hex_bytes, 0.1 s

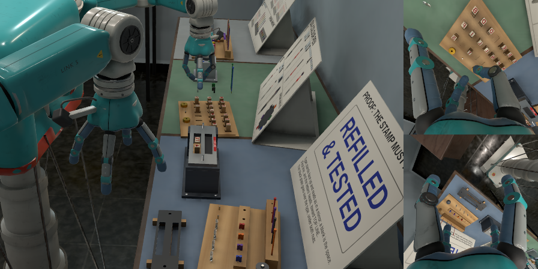R -118 427 659, 0 100 0, 9 0 100, 126, tips 0 -73 123, 72 0 123, 0 72 123, -72 0 123. L 14 543 1317, 0 100 4, 100 0 6, 15, tips 0 14 123, 93 0 111, 0 -14 123, -96 0 108. Base. Camera 678, 2 49 87, 100 -5 0

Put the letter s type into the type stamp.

8008008008008008000008008008008008008008008008008008008008F28048908048147F4E1F800800800800800800800800800800800800800800800
